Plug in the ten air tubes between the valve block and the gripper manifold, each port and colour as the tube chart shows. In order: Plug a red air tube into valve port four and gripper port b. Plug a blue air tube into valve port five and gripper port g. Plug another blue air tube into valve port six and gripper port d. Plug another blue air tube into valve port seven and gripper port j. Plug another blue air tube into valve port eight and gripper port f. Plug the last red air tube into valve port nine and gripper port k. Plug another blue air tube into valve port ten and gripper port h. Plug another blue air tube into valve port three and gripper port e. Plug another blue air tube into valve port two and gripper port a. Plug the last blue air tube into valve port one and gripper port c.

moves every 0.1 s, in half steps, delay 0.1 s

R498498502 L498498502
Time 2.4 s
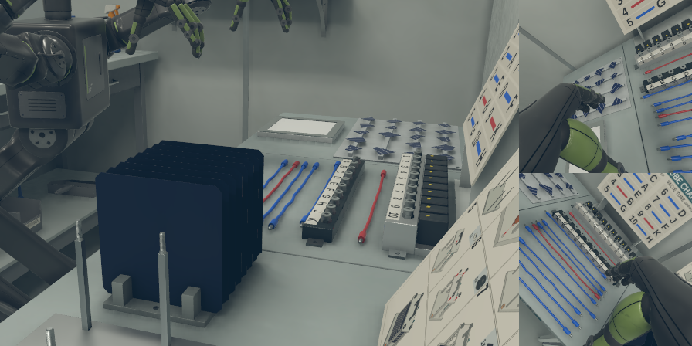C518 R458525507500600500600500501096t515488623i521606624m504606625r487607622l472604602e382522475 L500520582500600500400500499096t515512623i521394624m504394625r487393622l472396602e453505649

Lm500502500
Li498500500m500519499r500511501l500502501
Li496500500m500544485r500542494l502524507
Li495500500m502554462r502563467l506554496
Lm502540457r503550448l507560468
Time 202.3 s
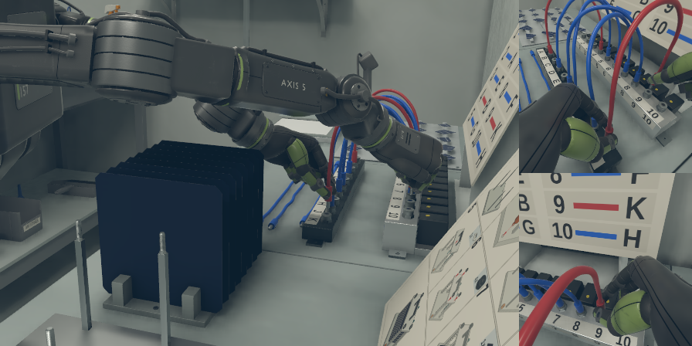C518 R564570470518577562596501471000t516536624i516557625m506545563r490543556l478542551e467519409 L529578470556575465447500415000t515464624i516443625m507454563r490458556l478458551e468537539

hold
L498496504
hold
L498498502
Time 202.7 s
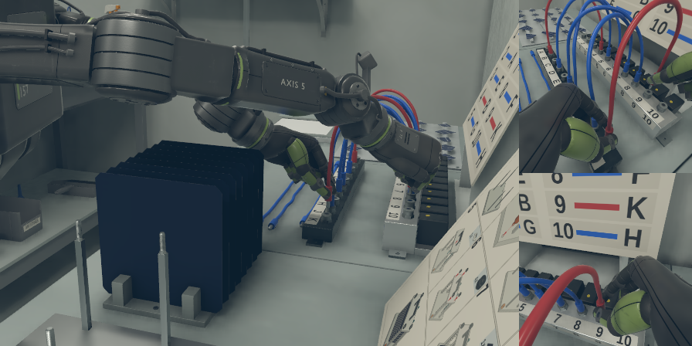C518 R564570470518577562596501471000t516536624i516557625m506545563r490543556l478542551e467519408 L529578471556575465447500415000t515464624i516443625m507454563r490458556l478458551e468537539

hold
hold
hold
hold
hold
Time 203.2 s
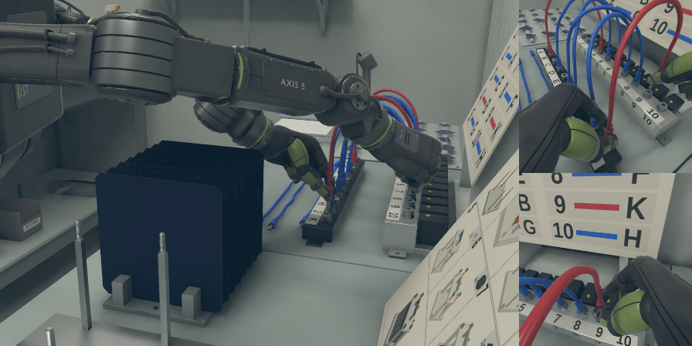C518 R564570470518577562596501471000t516536624i516557625m506545563r490543556l478542551e467519408 L529578471556575465447500415000t515464624i516443625m507454563r490458556l478458551e468537539

hold
hold
hold
hold
hold
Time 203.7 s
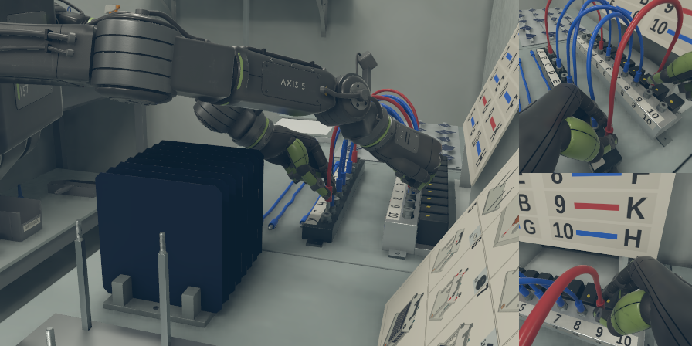C518 R564570470518577562596501471000t516536624i516557625m506545563r490543556l478542551e467519408 L529578471556575465447500415000t515464624i516443625m507454563r490458556l478458551e468537539

hold
hold
hold
hold
hold
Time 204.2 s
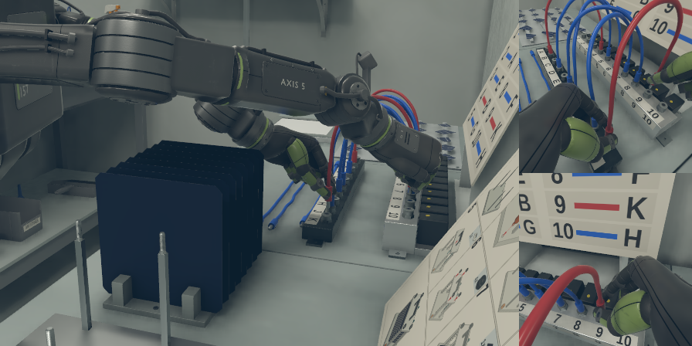C518 R564570470518577562596501471000t516536624i516557625m506545563r490543556l478542551e467519408 L529578471556575465447500415000t515464624i516443625m507454563r490458556l478458551e468537539

hold
hold
hold
hold
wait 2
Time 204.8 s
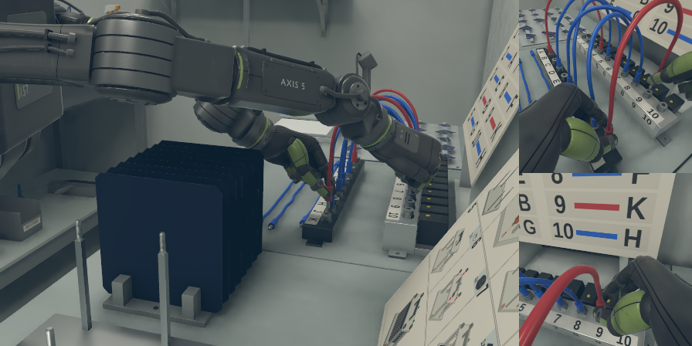C518 R564570470518577562596501471000t516536624i516557625m506545563r490543556l478542551e467519408 L529578471556575465447500415000t515464624i516443625m507454563r490458556l478458551e468537539

hold
hold
hold
hold
hold
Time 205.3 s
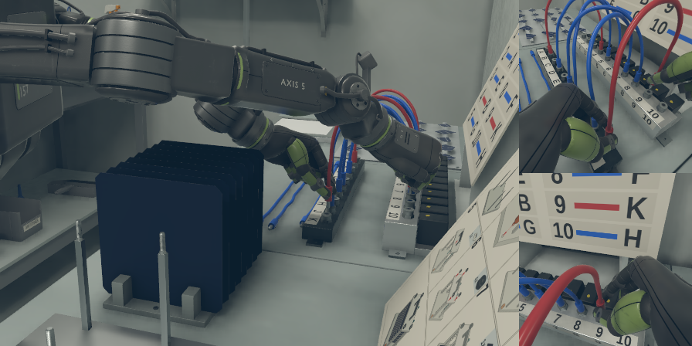C518 R564570470518577562596501471000t516536624i516557625m506545563r490543556l478542551e467519408 L529578471556575465447500415000t515464624i516443625m507454563r490458556l478458551e468537539

hold
hold
hold
hold
hold
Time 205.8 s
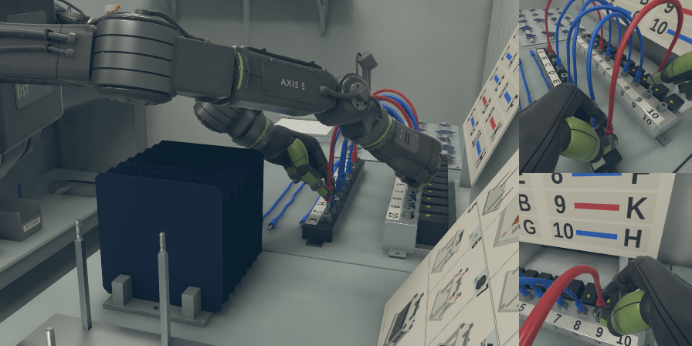C518 R564570470518577562596501471000t516536624i516557625m506545563r490543556l478542551e467519408 L529578471556575465447500415000t515464624i516443625m507454563r490458556l478458551e468537539

hold
hold
hold
hold
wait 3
